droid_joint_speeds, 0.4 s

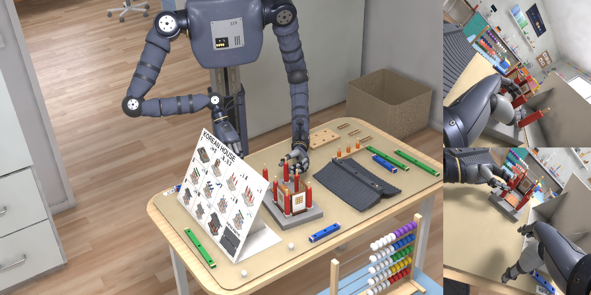R joints 32 35 -89 123 -4 -78 76, 333 -45 102, 0 0 -100, 96 29 0, 96, tips 15 -12 123, 21 106 124, 4 106 125, -13 107 122, -28 104 102. L joints -11 14 -16 79 -3 27 104, 484 130 111, 53 -85 2, -85 -53 0, 33, tips 15 -23 124, 24 -71 125, 6 -71 125, -10 -40 64, -21 -39 59. Torso joints 821. Base. Camera 2047 -252 1263, -83 8 -55, 15 98 -9

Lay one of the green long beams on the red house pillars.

[0.00, 0.00, 0.00, 0.00, 0.00, 0.00, 0.00, 0.00, 0.000, 0.000, 0.000, 0.000, 0.000, 0.000, 0.000, 0.000, 0.000, 0.000, 0.000, 0.000, 0.000, 0.000, 0.000, -0.04, 0.05, 0.01, 0.04, 0.02, 0.02, 0.02, 0.66, 0.000, 0.000, 0.000, 0.000, 0.000, 0.000, 0.000, 0.000, 0.000, 0.000, -0.001, 0.005, 0.000, 0.000, 0.000, 0.000, 0.000, 0.000, 0.000]
